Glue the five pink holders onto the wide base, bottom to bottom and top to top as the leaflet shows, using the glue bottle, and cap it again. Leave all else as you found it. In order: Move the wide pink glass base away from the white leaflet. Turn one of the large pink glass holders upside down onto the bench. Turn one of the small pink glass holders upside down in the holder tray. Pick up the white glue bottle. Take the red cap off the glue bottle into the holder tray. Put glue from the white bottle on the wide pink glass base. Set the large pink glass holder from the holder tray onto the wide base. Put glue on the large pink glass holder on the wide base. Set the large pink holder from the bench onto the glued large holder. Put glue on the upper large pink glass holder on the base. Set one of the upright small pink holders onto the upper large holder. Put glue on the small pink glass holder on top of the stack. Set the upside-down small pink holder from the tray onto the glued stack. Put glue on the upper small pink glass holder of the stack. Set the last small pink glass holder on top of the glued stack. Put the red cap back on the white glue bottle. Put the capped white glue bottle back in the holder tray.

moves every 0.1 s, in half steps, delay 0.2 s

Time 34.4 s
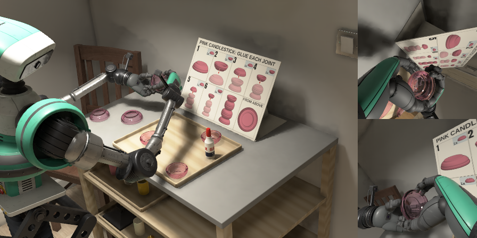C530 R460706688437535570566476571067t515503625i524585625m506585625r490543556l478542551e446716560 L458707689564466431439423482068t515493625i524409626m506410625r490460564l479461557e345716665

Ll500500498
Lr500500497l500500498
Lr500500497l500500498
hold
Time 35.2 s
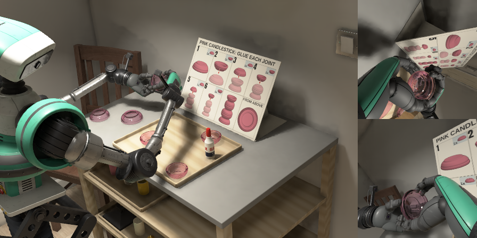C530 R460706688437535570566476571067t515503625i524585625m506585625r490543556l478542551e446716560 L458707689564466431439423482068t515493625i523410625m507411625r491459558l479460552e345716665

Rt499516500
hold
Lt500483499r500499499
Rt499508500i500497500m500496499
Rt501500500i500500501m500499500e507496496
R502498499t500499500i500501500m500501500
Rt500499500i500502500m500502500
R502498499t500499500i500502499m500502500
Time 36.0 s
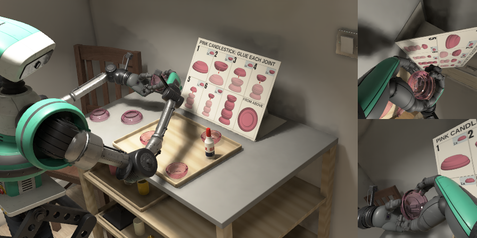C530 R460706688437535570566476571069t516502625i524585626m506585625r490543556l478542551e447716560 L458707689564466431439423482068t515493625i523410625m507410625r490458556l478459551e345716665

Rt500498500i500503500m500503500
R503498496t499492500i500512500m500512501r500499504l501498502
R505498493t499488498i499510500m500513500l500499503
R509494488t499492499i500510500m500510500r500498507l501498505 L495500503
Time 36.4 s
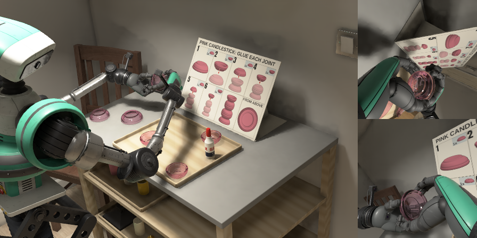C530 R460706688437535570566476571073t516499625i524588625m506588625r490543556l478542551e447716560 L458707689564466431439423482068t514493625i523410625m507411625r490458556l478459551e345716665

R514490483t500499500l500499504 L488506511
R523484471t500503501i500502500r500500503 L487512510513506502500
R536478454499500498500t500504501r500500502l500500502 L496520493537516504500
R547478437492502493500r500500502 L507522475557524507500e511466524
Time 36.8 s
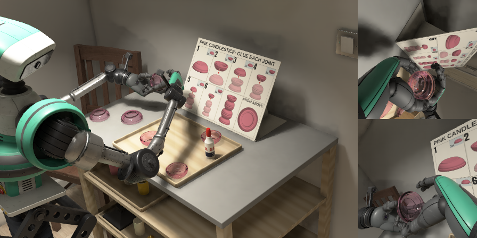C530 R462705686437535570566476571096t515489623i524601626m506600625r490541562l479540556e448716558 L457707690564466431439423482068t514493625i523410625m507411625r490458556l478459551e344716665

R547486421481504486500l500500502 L514522467565526509500
R546492410470506480500r500500502 L516516463567526508500
R543498405466506476500e547460421 L516514459567526508500
R544498402462506473500l501500501e543454425 L514514460567526508500t502483499m499510499r500499500
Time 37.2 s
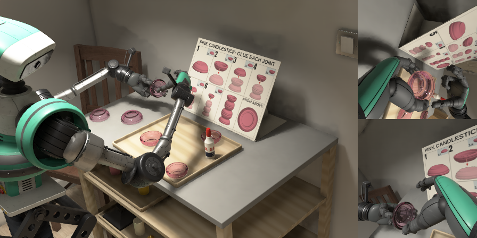C530 R471702674440542568566477572092t515493625i524600626m506601625r490541565l478540558e454714548 L457713687553495416438429465068t514493625i523410625m507411625r490458556l478459551e346710669

R544500402459508472500 L514516460565526509500
R545500404460508474500 L515516462565526509500
R546500406460508474500 L515514462565526509500
R546498406459508472500 L514514460567526508500
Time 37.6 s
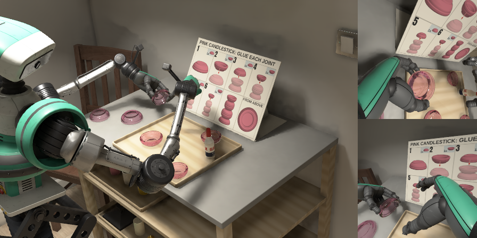C530 R482703651457572555567485573093t515493624i524601626m506601625r490541566l479540560e463703529 L460719677533545417433450446067t515493625i523410625m506411625r490457556l478459551e350704671

R546496406459508472500 L513518458567526508500
R546496406459508472500 L512518456565526509500
R545498404460506474500 L514518455565528509500
R543500405462506473500 L516520452564528508500
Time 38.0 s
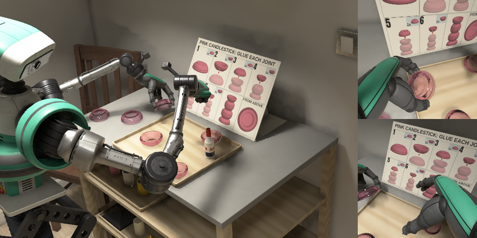C530 R492703630475591534570493571093t515493624i524601626m506601625r490541566l479540560e466694519 L462725670516581443424473441067t515493625i523410625m506411625r490457556l478459551e354700672

R541500406462508473500 L517526449564526508500
R537502419467508477500 L515524453557522507500
R528502440475504484500 L509518463544518505500
R517502465483502491500 L503510477527512503500
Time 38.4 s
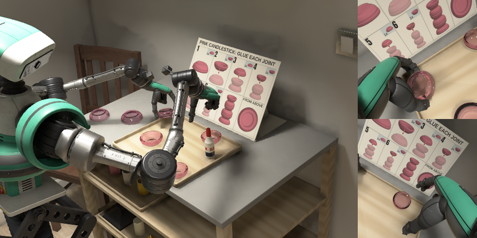C530 R501704609494599509573498568093t515493624i524601626m506601625r490541566l479540560e467688511 L465730662503599484414494449067t515493625i523410625m506411625r490457556l478459551e360698670

L501504490
R499498498
hold
hold
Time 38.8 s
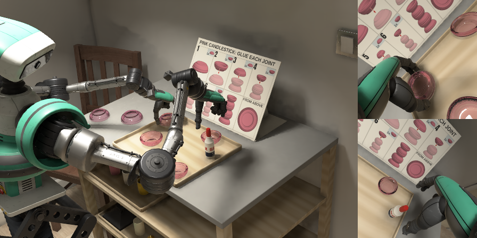C530 R505704603500600500574500567093t515493624i524601626m506601625r490541566l479540560e467686509 L466732658500600500411500455067t515493625i523410625m506411625r490457556l478459551e362698669

R495516498t500505500i500495500m500494500 L497510499e499498503
R490534499t500511500i500489500m500489500 L498522501501500502500t499483499m501509499
R492548498t500511500i500489500m500488500e492504482 L497526502
R497550499t500510499i500490499m500488500 L497524499
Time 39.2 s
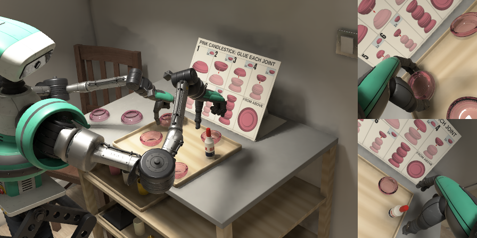C530 R504705603500600500574500567090t515494625i524599626m506600625r490541566l479540560e466687509 L466733658500600500411500455067t515493625i523410625m506411625r490457556l478459551e361698669

R497536499t500511500i500489500m500488500 L498518501
R498520501t500511500i500489500m500488500 L500512500
Rt500503500i500499500m500499500
Rt500507499i500497499m500498499r500500498l500500499 L498502501
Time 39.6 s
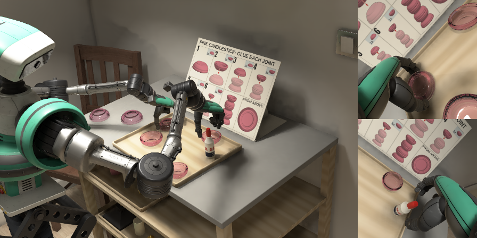C530 R503715603500600500574500567061t515509624i524584625m506584625r490541566l479540560e465688506 L465738658499600500411500455067t514493625i523410625m507411625r490457556l478459551e361699668

Rt500501500i500496500m500497500r500499500l500499500 L498500501
Rt500504500
Rt500504500i500498500m500498500 Lt502483499
Rt501512498i500495499m500496499r500500498l500501498
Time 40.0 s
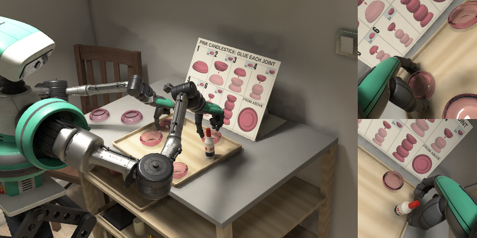C530 R504715603500600500574500567046t515516624i524577625m506577625r490540566l479539559e465688506 L465739659499600500411500455067t514493625i523410625m507411625r490457556l478459551e361699668

Rt500501500i500499500m500499500r500501500l500501500
Rm500500501 L500500500
Ri500502501r500500501l500500501
Ri500501500
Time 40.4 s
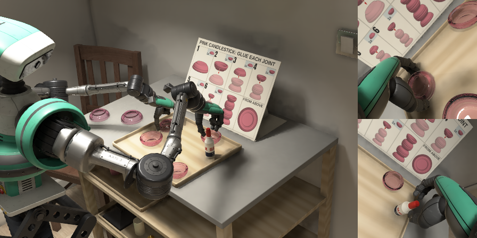C530 R503715603500600500574500567037t516522624i524574625m506574625r490540565l479540559e465688506 L465739659499600500411500455067t515493625i523410625m507411625r490457556l478459551e361699668

Rt500499500
hold
Rt500505500i500495500m500494500 Lt501491500i500504500m500505500
R499500498 L500498500t501500500i500500501m500501500
Rm500494499 Lt500501500i500499500m500499500
R498500501t500504500i500495500m500494499 Lt500501500i500498500m500498500
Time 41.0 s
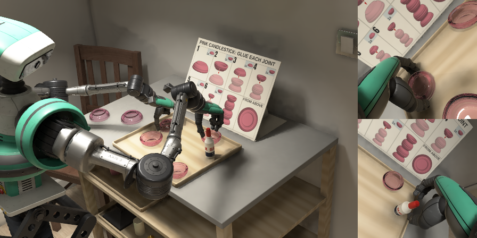C530 R503715603500600500574500567036t515521624i524573625m506572626r490540566l478539559e465688506 L465739659499600500411500455068t515494625i524410625m507411625r490457556l478459551e361699668

R498500501i500495500m500495500 Lt500502500i500498500m500498500
Rt500504500i500495500m500496500 L500498500t500502500i500497500m500497500
Rt500504500i500495500m500496500 L500496500t500509500i500492500m500492500r500502503l500500502
Rt500504500i500495500m500495500 L500492500t500511500i500492500m500491500r500503504l500501503
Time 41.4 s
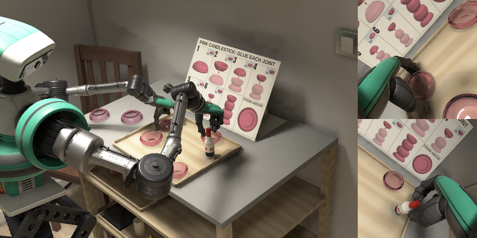C530 R503716603500600500574500567026t515525624i524567625m506566625r490540566l478539559e465688506 L465739659499600500411500455072t515496625i524408626m507409625r490457556l478459551e361699668

Rt500504500i500495500 L500484500r500502507l501502506
Rt500504500i500495500m500495500 L500474500
Rt500504500i500495500m500495500 L496456497492498493500r500500504l500500503
Rt500504500i500495500m500495500 L489434492480494484500r500500502l500500502
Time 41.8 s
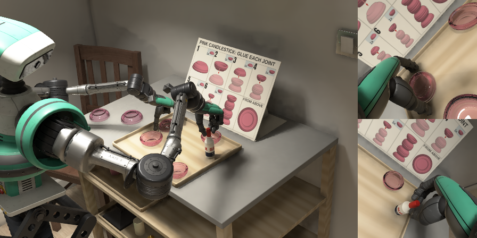C530 R503716603500600500574500567016t515530624i524561625m506560625r490540566l478539559e465688506 L465738659499600500411500455092t515507625i524399626m507400625r490460561l478460554e361699668

Rt500502500i500498500m500495500 L479428491465492471500r500500502l500500502
Ri500498499m500499499 L474434490456490463500
Rt501510497i499495498m500497498r500500499l501500499 L469448490449488458500r500500501e418534517
R500500500t501518494i498492497m500494496r500500497l501500497 L469454490446488457500
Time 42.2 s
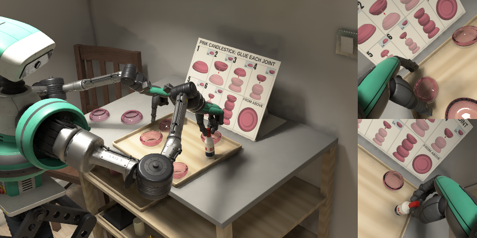C530 R503715603500600500574500567010t515532625i524557626m506556626r490540566l478539559e465688506 L464726657511599487413503451093t515507624i524399626m507399625r490460565l479461558e356699671

Rt501516495 L469458490445488455500
Rt501515495i498492497m500493497r500500497 L468458488445488455500
Ri498491497r500500497l500500498 L470460487445488455500
R500496500t501515495l500500498 L473460485445488455500
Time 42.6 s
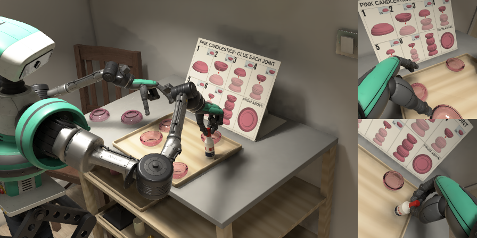C530 R503716603500600500574500567007t516535624i524557625m506555625r490540563l479540557e465688506 L459715654541580456420510441093t515507624i524399626m507399625r490460566l479461559e339707673

R500490500t501516495m499492497r500500497l500501498 L475462484445488455500
R500476500m499492496r500500497l501501498 L476464481445488455500
R487458510500492500500t501517494l500501498 L477462479447488454500
R468436525500480500500i498490496r500501498l500501498 L477458479447486454500
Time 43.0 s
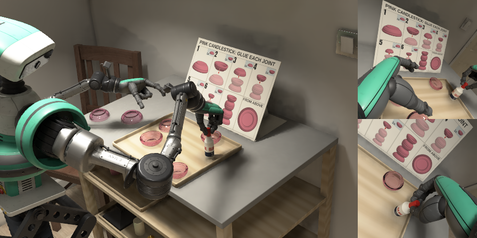C530 R503715603500600500574500567007t516534624i524557626m506555625r490540560l479540555e465688506 L454704650566541437428509431093t515507624i524399626m507399625r490460566l479461559e324717667

R447426541500466500500l500500498 L479462482452488460500
R432426554500456500500t501517494m500492496r499501498l500501498 L483472486463492470500
R423430559500450500500t501518493r499501499 L491482491478496480500
R420430561500448500500t501519493i498489496m499491495 L495492496
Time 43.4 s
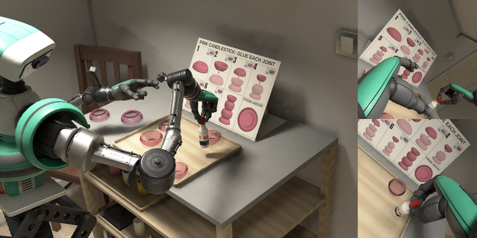C530 R496702609500600500561500579006t516535624i524556625m506555625r491541558l479541552e468687514 L449694646578492437437502422093t515507624i524399626m507399625r490460566l479461559e318732648

R420430561500448500500t501520492r500502499 L497498499496498497500
R419432559500448500500
R419434559501448502500
R420434558501448502500
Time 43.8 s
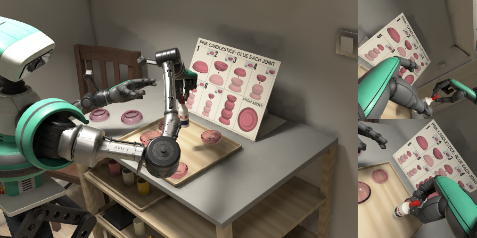C530 R481689620501600500533500594005t516535624i524556625m505554625r490542556l478542551e470685525 L448692645578483440439500421093t515507624i524399626m507399625r490460566l479461559e318733645

R430442551500454500500e498468574
R446456539500466500500e496474555
R466474526501480502500t500518493i497488495e496484534
R485488511501490502500
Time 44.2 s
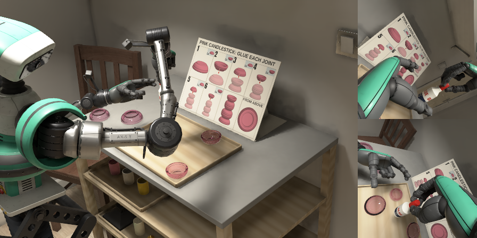C530 R464675633501600500494501600005t516536624i524557626m505554625r490543556l478542551e470678545 L448692645578482440439500421093t515507624i524399626m507399625r490460566l479461559e318734644

hold
hold
hold
L500500500
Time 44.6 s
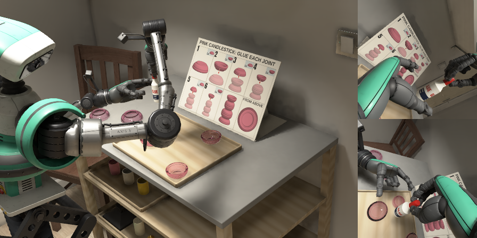C530 R461672635500600500487500599005t516535624i524556625m505554625r490543556l478542551e470677547 L448692645578482440439500421093t515507624i524399626m507399625r490460566l479461559e318734644

L502500499t500498500i500502500m500503500
L509498492499500498500t500493500i500507500m500508500
L518496483496500497500t500489500i500511500m500512500
L532492471495500496500t500490500i500510500m500511500
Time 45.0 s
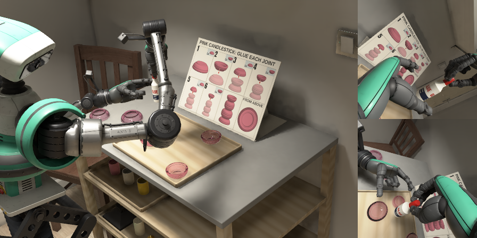C530 R461672635500600500487500599005t516535624i524556625m505554625r490543556l478542551e470677547 L448692645578482440439500421090t515506625i524401626m507401625r490460566l479461559e318734644

L541490463495500496500t500497500i500503500m500505500
L544490464496500497500t500497500i500503500m500502500
L536490470497500499500i500500499m500501500
Rt499519493 L524492482t500491500i500503500m500504500r500500498l500500499e529502486
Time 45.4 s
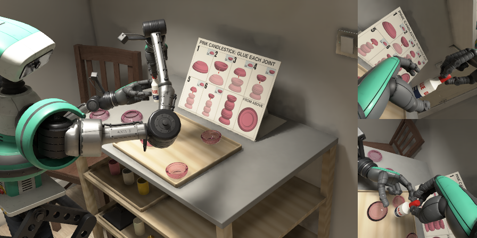C530 R461672635500600500487500599005t516535624i524556625m505554625r490543556l478542551e470677547 L455690639577478440439499421070t515496625i524411626m507412625r490460566l479461559e326737638

L514494488t500498500i500501500m500501500r500500501l500500501e518500495
L506498494t500496500i500504500m500503500r499500500l501500500e509500495
Lt500503500i500501500m500498500r500500501l501500501
hold
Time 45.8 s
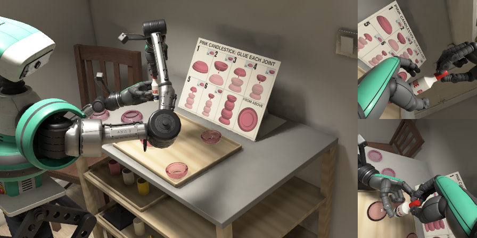C530 R461672635500600500487500599005t515535624i524556625m505554625r490543556l478542551e470677547 L460689635577478440439499421062t515491625i524413626m507415625r490460566l478461559e333737634

Li500498500
Lt500499500i500502500m500503500
L500498500t500493500i500508500m500510500
L500496500t500490500i500511500m500512500
Lt500490500i500511500m500512500
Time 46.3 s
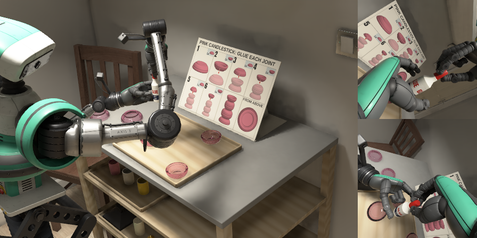C530 R461672635500600500487500599005t515535624i524556625m505554625r490543556l478542551e470677547 L460689635577478441439498421062t515492625i524415626m507415625r490460566l479461560e333738633

Lt500490500i500512500m500512500
Lt500490500i500513500m500512500
Lt500489500i500513500m500511500
Lt500488500i500507500m500506500
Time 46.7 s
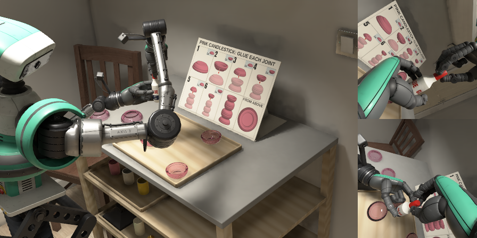C530 R461672635500600500487500599005t515535624i524556625m505554625r490543556l478542551e470677547 L460688635577478441439498421035t515480625i524430626m507431626r490460566l479461560e333738633

Lt500495498i499503498m499502498
Lt501488496i499506497m499505497r500500498l500500498
Lt502481493i498510496m499509495r500500497
Ll500500497
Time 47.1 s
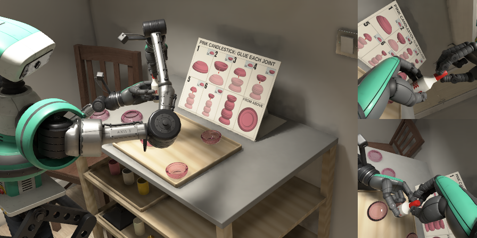C530 R461672635500600500487500599005t515535624i524556625m505554625r490543556l478542551e470677547 L460688635577478441439498421027t515477625i524434626m506435625r490460566l479461559e333738633

Lt502481495i499511497m500509497r500500497
Lr500500497l501500498
Lt501481495r500500497l501499498
Lr500500497l501499498
R500496500 Ll500500498
R500494500 Lr500499497l500500498
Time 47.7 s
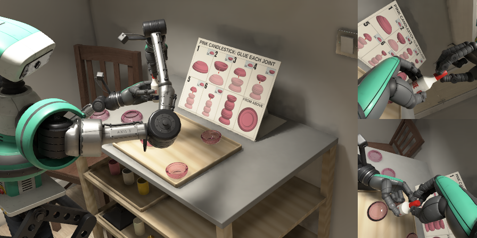C530 R461672635500600500487500599005t515535624i524556625m505554625r490543556l478542551e470677547 L460688635577478441439498421026t515476624i524434625m507436625r490460561l479460555e333738633

R500490500
R497486499 L499500498501500502500i498511497l500499498
R497480499
R498474501 Lr499499499
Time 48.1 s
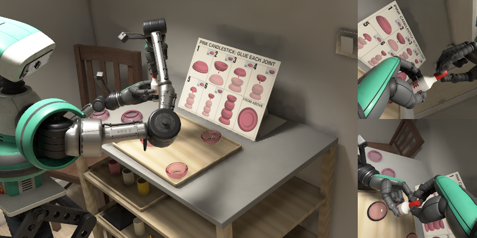C530 R461672635500600500487500599005t515535624i524556625m505554625r490543556l478542551e470677547 L460688635577478441439498421026t516476624i524434625m507436625r491459558l479460553e334738633

R499474503 L498498501
R499470503
R498460501500502500500 Lt503481495r500499499l500499499
R502448499500504500500 L498500501
